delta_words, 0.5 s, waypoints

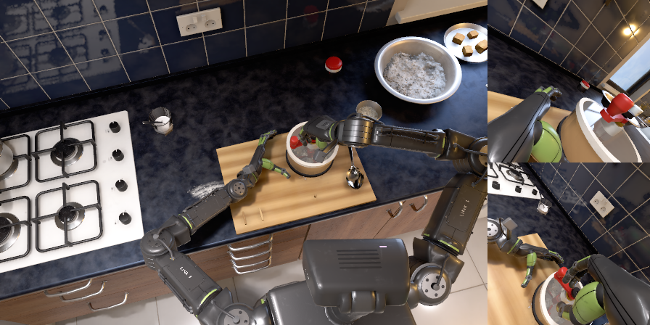R 155 1033 567, 0 100 0, -63 0 78, 31, tips 15 24 124, 24 70 125, 6 70 125, -10 40 66, -21 39 60. L 84 1191 629, 94 26 23, 24 0 -97, 96, tips 15 36 106, 21 -130 107, 4 -130 108, -13 -131 104, -31 -124 85. Base. Camera 1263, -4 89 45, 100 4 0

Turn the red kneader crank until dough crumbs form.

R right 0 open 1t500500500i500501501m500500500r500500500l501500500 L right 42 down 4 away 11 tipaway 0t500500499i500500500m500500500r500500501l500499499 B500500500
